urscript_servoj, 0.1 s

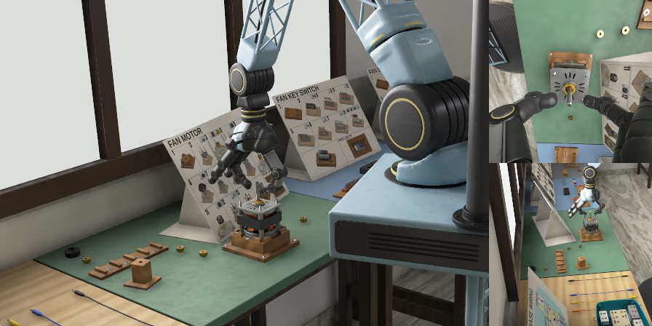R joints 30 31 0 122 -1 26 -13, 531 -269 954, 0 0 -100, 96 -28 0, 42, tips 0 -34 158, 30 125 157, 0 32 160, -30 124 157. Torso joints 580. Base. Camera -184 1257 1524, 42 -86 -29, -90 -42 -6
servoj([0.5242, 0.5466, 0.0064, 2.1312, -0.0109, 0.4613, -0.2247])
rq_move(184)
set_thumb([0.000, -0.034, 0.158])
set_index([0.030, 0.125, 0.157])
set_middle([0.000, 0.032, 0.160])
set_ring([-0.030, 0.124, 0.157])
set_torso([0.580])
set_base([0.000, 0.000, 0.0000])

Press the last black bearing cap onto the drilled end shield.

servoj([0.5246, 0.4932, 0.0069, 2.1243, -0.0094, 0.5244, -0.2260])
rq_move(185)
set_thumb([0.000, -0.034, 0.157])
set_index([0.030, 0.125, 0.156])
set_middle([0.000, 0.031, 0.160])
set_base([0.000, 0.000, -0.0003])
